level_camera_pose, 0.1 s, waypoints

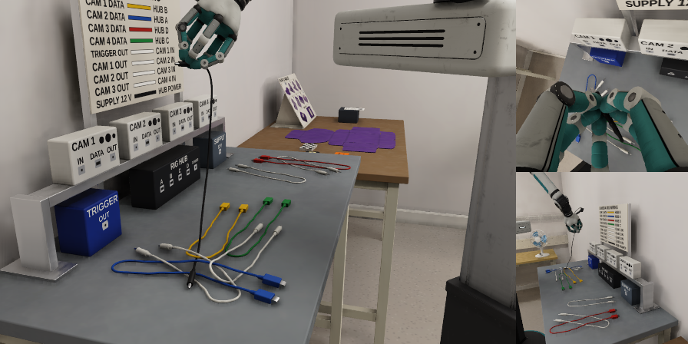R -140 42 933, -56 76 -33, 66 65 37, 12, tips 0 -13 142, 8 -3 141, 11 9 143, -11 9 143, -8 -3 141. Base. Camera 401, 0 29 96, 100 0 0
R465511483444576467566565537012t500500500i500500500m500500500r500500500l500500500 B500500500

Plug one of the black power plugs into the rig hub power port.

R464499497439577482574563522001t500503498i495502497m492494495r508494495l504502498
